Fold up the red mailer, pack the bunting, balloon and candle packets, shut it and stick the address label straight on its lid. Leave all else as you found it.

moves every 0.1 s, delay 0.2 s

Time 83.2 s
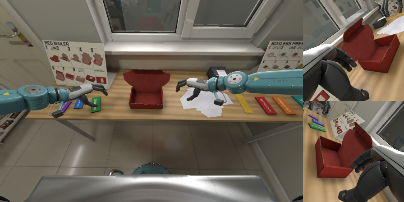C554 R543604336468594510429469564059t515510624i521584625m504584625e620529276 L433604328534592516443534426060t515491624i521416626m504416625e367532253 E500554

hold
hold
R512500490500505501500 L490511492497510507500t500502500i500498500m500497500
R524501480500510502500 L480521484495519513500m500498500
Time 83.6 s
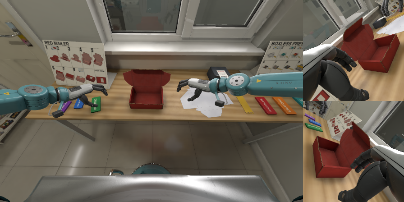C554 R543604336468594511430469564060t515509624i521584625m504584625e621529275 L433604328534593516443534426060t515491624i521416626m504416625e368532253 E500554

R524500479500510503500 L480520484496519513500t500507500i500493500m500493500e501502503
R517499484500507502500 L484515489497514510500i500493500m500494500e500505501
R514500488500506501500 L486512492498512508500t500505500e499504502
R513499489500506501500 L488511492499511508500
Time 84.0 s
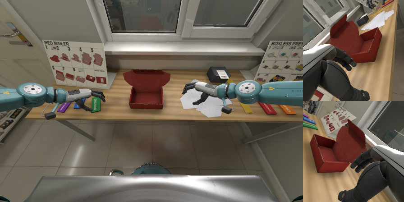C554 R551604330467593514438467571060t515509624i521584625m504584625e626528266 L427610323524597506425522438065t515493624i521413626m504413625e368531254 E500554

R511499490499504501500 L487513490499513509500t500504500i500497500m500496500
R507500494499502500500 L480521485500519513500t500505500i500496500m500495500e499510502
Re503505494 L479523485500520513500m500496500e499513498
L486514490500511508500
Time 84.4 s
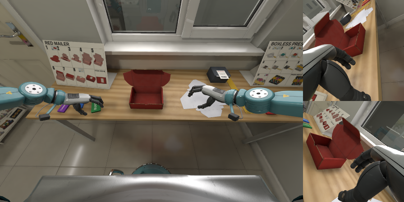C554 R556604326466592517445465576060t515509624i521584625m504584625e630530258 L421616319512599501413511452076t515499624i521407626m504408625e368533255 E500554

R500501500
hold
L500500500500500500500
hold
